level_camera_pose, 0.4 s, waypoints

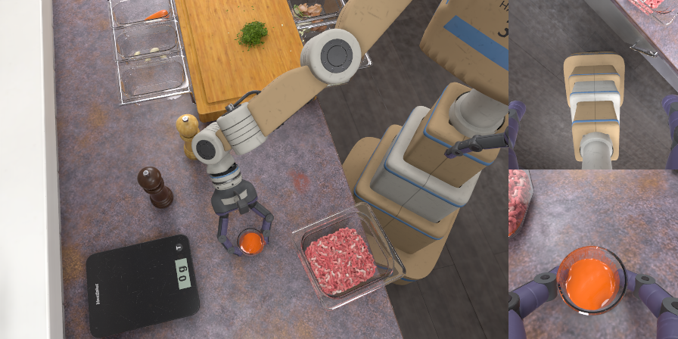R -9 826 190, 29 68 -67, -92 0 -40, 43, tips 0 -31 146, 0 28 146. L 384 575 244, 0 100 0, -85 0 53, 126, tips 0 75 146, 0 -74 147. Camera 1763, 0 92 40, 100 0 0
R498707298529568433408500460043t500500500i500500500 L596644311500600500415500553126t500500500i500500500

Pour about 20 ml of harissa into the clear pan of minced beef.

R498706297529568433408500460028t500517496i500475492
